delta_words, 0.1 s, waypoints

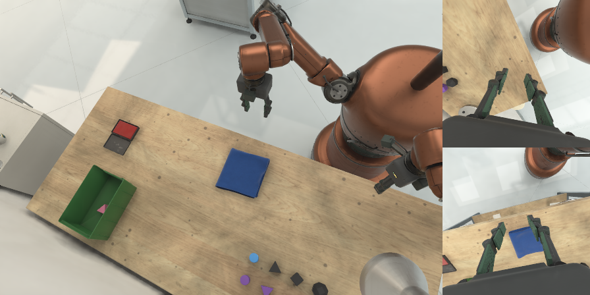R -16 882 515, -1 100 0, 91 1 -41, 60. L 349 864 222, 0 100 0, 93 0 37, 46. Camera 1972, -15 91 39, 99 16 0

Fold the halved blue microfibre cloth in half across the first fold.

done
